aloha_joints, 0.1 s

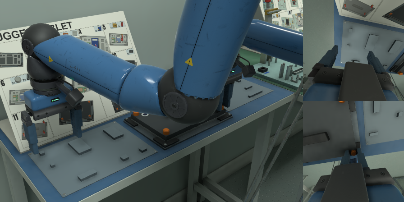R joints -21 -9 109 0 -100 21, 361 -111 44, 0 0 -100, -1 -100 0, 25. L joints 19 7 95 0 -102 -20, 457 349 67, 0 0 -100, -1 -100 0, 94. Torso joints 751. Base. Camera -173 591 487, 69 -57 -45, -64 -77 0
[0.339, 0.123, 1.661, -0.002, -1.784, -0.344, 1.00, -0.361, -0.157, 1.896, -0.003, -1.737, 0.367, 0.27, 0.751, 0.000, 0.000, 0.000]

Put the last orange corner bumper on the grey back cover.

[0.339, 0.123, 1.661, -0.002, -1.783, -0.344, 1.00, -0.351, -0.157, 1.926, -0.003, -1.768, 0.357, 0.69, 0.751, 0.000, 0.000, 0.000]
